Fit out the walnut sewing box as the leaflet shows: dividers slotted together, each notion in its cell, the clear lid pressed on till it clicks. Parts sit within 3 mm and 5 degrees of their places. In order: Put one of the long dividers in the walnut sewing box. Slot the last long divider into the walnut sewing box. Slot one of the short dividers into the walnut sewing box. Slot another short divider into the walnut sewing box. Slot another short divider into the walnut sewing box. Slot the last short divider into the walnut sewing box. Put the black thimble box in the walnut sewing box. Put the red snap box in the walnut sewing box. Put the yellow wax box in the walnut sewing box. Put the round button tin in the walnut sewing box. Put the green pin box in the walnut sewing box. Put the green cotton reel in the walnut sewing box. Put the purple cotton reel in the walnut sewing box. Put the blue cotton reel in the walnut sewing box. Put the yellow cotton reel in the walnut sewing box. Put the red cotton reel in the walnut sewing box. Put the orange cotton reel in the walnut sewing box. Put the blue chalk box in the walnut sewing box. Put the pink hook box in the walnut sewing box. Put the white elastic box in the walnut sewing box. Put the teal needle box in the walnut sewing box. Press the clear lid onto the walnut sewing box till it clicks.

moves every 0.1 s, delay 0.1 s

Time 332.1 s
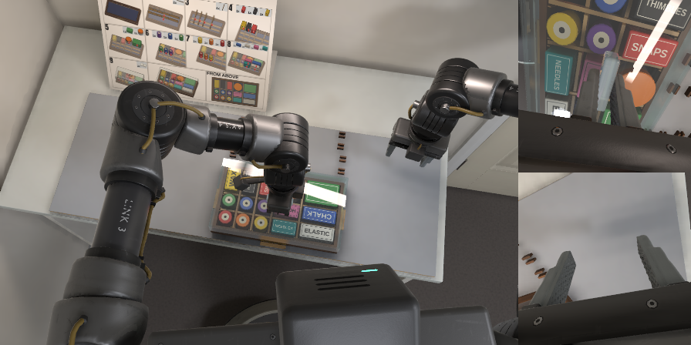C570 R578759355500600500594500466069e624660328 L506761329500600500517500598013e452664330

L500492500e500491501
L500492500
L500492500
L500493500
L500495500
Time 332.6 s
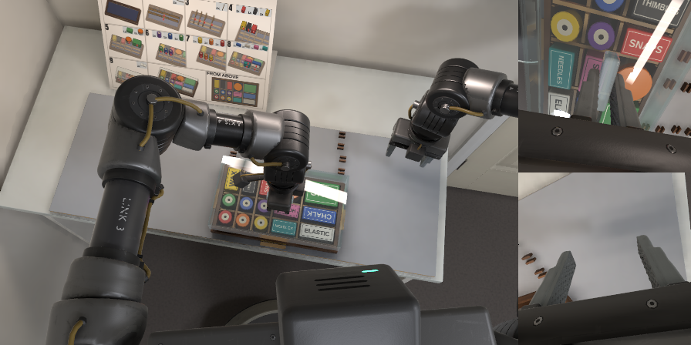C570 R578759355500600500594500466069e624660328 L506757329500600500517500598013e452660331

L500497500
hold
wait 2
L500501499
L500503499
L500505499
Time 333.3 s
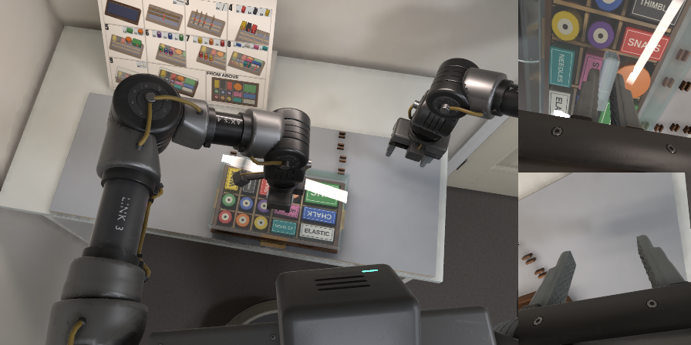C570 R578759355500600500594500466069e624660328 L506756330500600500517500598013e452660331

L500505500
L500505500
L500505500
L500505499
L499505499
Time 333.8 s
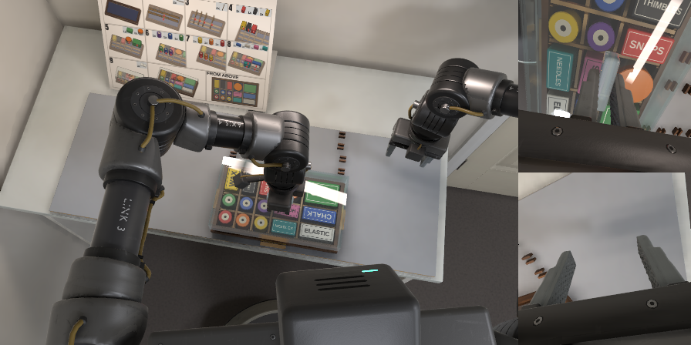C570 R578759355500600500594500466069e624660328 L506759330500600500517500598014e452662330

L499504500
L499504500
L500503500
L500503500
L500502500
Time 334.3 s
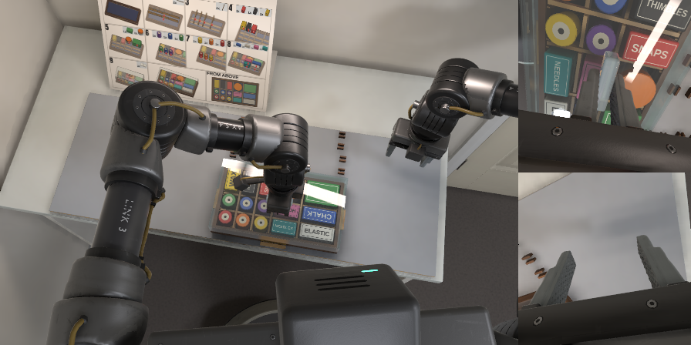C570 R578759355500600500594500466069e624660328 L506762329500600500517500599014e453664330

L500503499
hold
hold
L500502500
hold
L500501500
hold
L500500500
L500499500
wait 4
L500498500
hold
hold
hold
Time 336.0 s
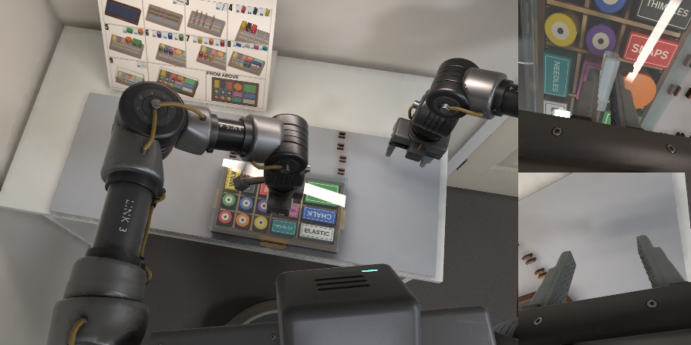C570 R578759355500600500594500466069e624660328 L506762330500600500517500598014e453664330

L500499499
L500500499
L500502499
L500503500
L500505499
L500507499
L500509499
hold
